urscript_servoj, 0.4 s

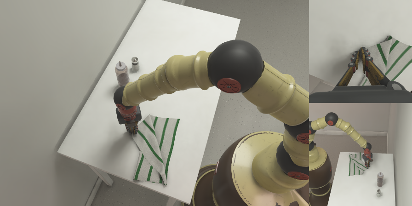R joints 1 22 32 88 0 37 -125, 612 -7 930, 1 0 -100, -82 -57 0, 9. Torso joints 275. Camera 376 341 1900, 17 -46 -87, -94 -35 0
servoj([0.0113, 0.3801, 0.5661, 1.5344, -0.0053, 0.6501, -2.1843])
rq_move(238)
set_torso([0.275])

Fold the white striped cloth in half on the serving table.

servoj([0.0136, 0.3768, 0.5732, 1.5433, -0.0079, 0.6379, -2.1845])
rq_move(242)
